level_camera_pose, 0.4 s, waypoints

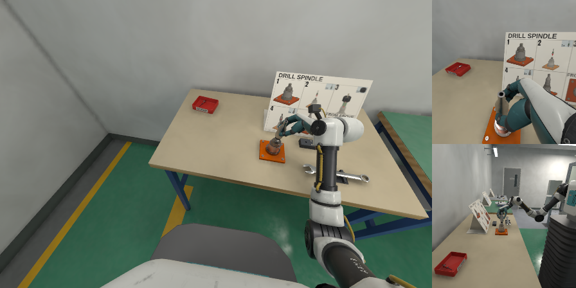R 278 473 457, -59 79 18, 30 0 95, 26, tips 15 26 124, 24 67 125, 6 68 125, -10 43 56, -22 42 51. Base. Camera 628, 0 78 63, 100 0 0
R569618364441579518530500595026t500500500i500500500m500500500r500500500l500500500 B500500500

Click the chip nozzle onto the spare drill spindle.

R569625364441579519530500595012t502517495i499492498m500491497l501499500
